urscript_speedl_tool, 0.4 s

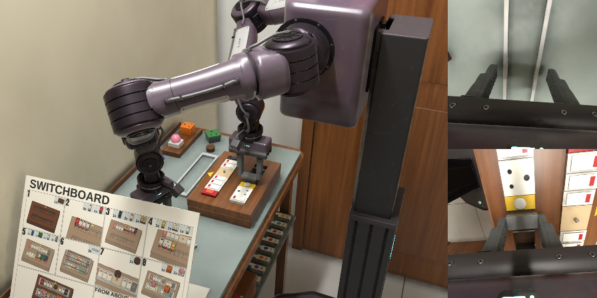R 67 832 1189, 1 100 0, -92 1 39, 44. L -189 879 1031, 1 100 0, -65 1 -76, 74. Base. Camera 935, -1 53 85, 100 1 0

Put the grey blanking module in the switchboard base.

speedl(in_tool([0.001, -0.004, 0.010, -0.03, 0.01, 0.00]), a=5) # right
rq_move(176) # right
speedl(in_tool([0.000, 0.000, 0.000, 0.00, 0.00, 0.00]), a=5) # left
rq_move(84) # left
set_base([0.000, 0.000, 0.000])
